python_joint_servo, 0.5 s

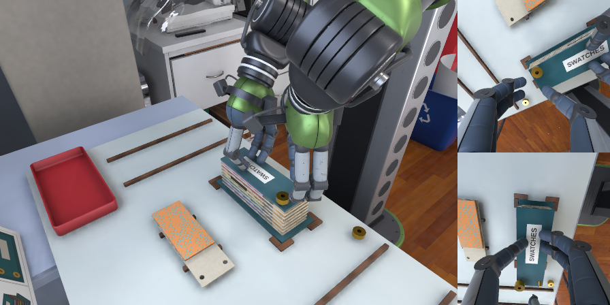R joints -46 15 59 -33 -44 -126, 461 117 95, 0 0 -100, -98 -18 0, 17, tips 0 -17 145, 12 16 146, -12 17 146. L joints 10 9 71 29 -108 49, 465 236 124, 0 1 -100, -55 -83 0, 25, tips 0 22 145, 12 -20 147, -12 -21 146. Torso joints 814. Base. Camera 749 465 446, -46 -66 -60, -81 59 -3
right.servo_j([-0.808, 0.255, 1.025, -0.575, -0.768, -2.201])
right.gripper.move(0.017)
right.move_thumb(0.000, -0.017, 0.145)
right.move_index(0.012, 0.016, 0.146)
right.move_middle(-0.012, 0.017, 0.146)
left.servo_j([0.169, 0.159, 1.246, 0.509, -1.882, 0.856])
left.gripper.move(0.025)
left.move_thumb(0.000, 0.022, 0.145)
left.move_index(0.012, -0.020, 0.147)
left.move_middle(-0.012, -0.021, 0.146)
torso.move(0.814)
base.move(0.000, 0.000, 0.000)

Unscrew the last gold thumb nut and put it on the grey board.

right.servo_j([-0.809, 0.256, 1.022, -0.576, -0.766, -2.199])
right.gripper.move(0.018)
right.move_thumb(0.000, -0.018, 0.144)
right.move_index(0.012, 0.017, 0.146)
left.servo_j([0.118, 0.231, 1.115, 0.475, -1.856, 0.778])
left.gripper.move(0.026)
left.move_thumb(0.000, 0.021, 0.146)
